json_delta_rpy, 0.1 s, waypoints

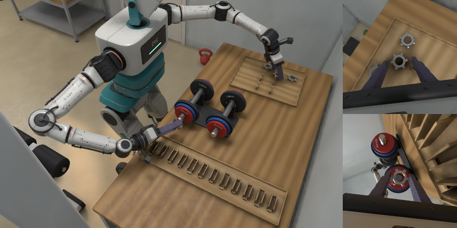R 370 -211 83, 39 89 -22, -50 1 -86, 55. L 663 405 40, 34 26 -90, 61 -79 0, 75. Base. Camera 713 -831 988, -33 56 -76, 87 49 -1

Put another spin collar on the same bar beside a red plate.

{"right": {"position": {"x": 0.3, "y": 4.7, "z": 1.3}, "rotation": {"roll": 0.1, "pitch": 0.3, "yaw": 0.1}, "grip": 0.35}, "left": {"position": {"x": 3.4, "y": 2.4, "z": -10.4}}}
